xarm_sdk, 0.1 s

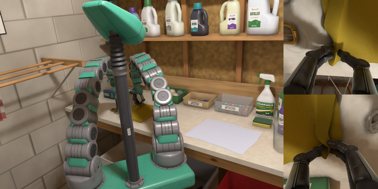R 716 -256 23, 2 1 -100, 83 56 2, 1, tips 0 -19 143, 12 -2 141, -12 0 142. L 613 -106 23, 7 -4 -100, -82 -57 -3, 4, tips 0 23 144, 12 2 144, -12 2 143. Camera -921 160 701, 91 -25 -34, -30 -95 -10
right.set_servo_cartesian([716.1, -255.7, 23.4, 178.9, 0.0, 124.3])
right.set_gripper_position(8)
right.move_thumb(0.0, -19.1, 143.0)
right.move_index(11.5, -1.8, 141.2)
right.move_middle(-11.5, 0.3, 142.1)
left.set_servo_cartesian([612.8, -106.0, 23.5, -178.3, -4.2, -55.7])
left.set_gripper_position(24)
left.move_thumb(0.0, 23.0, 143.6)
left.move_index(11.5, 2.3, 144.5)
left.move_middle(-11.5, 2.4, 142.9)

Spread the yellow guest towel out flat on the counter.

right.set_servo_cartesian([716.4, -256.2, 20.3, 178.9, 0.0, 124.3])
right.set_gripper_position(0)
right.move_thumb(0.0, 6.0, 130.8)
right.move_index(11.5, -15.9, 134.2)
right.move_middle(-11.5, -13.6, 135.1)
left.set_servo_cartesian([612.0, -105.1, 19.8, -178.2, -4.0, -55.7])
left.set_gripper_position(0)
left.move_thumb(0.0, -4.8, 130.3)
left.move_index(11.5, 23.4, 132.0)
left.move_middle(-11.5, 19.4, 132.8)
